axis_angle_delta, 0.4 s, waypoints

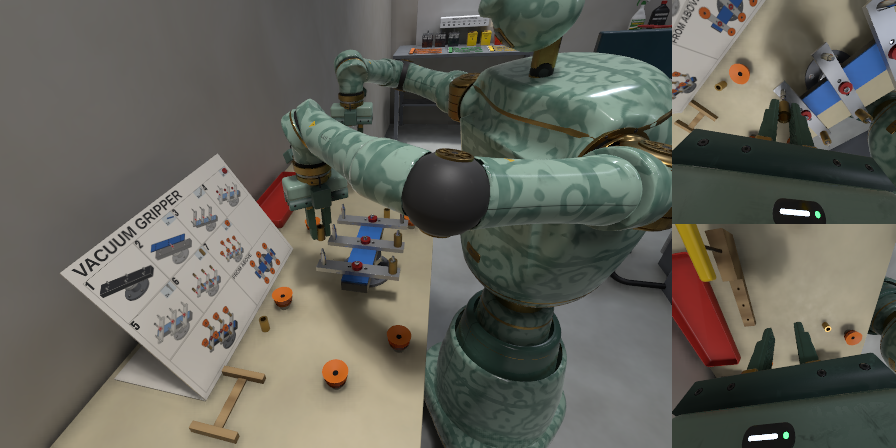R 358 -360 180, 1 -1 -100, -95 31 -1, 28. L 506 15 167, 0 -1 -100, -98 -18 0, 16. Base. Camera 545 597 566, -10 -83 -55, -98 17 -7

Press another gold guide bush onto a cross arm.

right position: 0.0 0.0 0.0
left position: 0.0 0.2 -2.5; rotation: -0.92 0.40 0.05 1.0; gripper: 0.0
base: 0.0 0.0 0.0
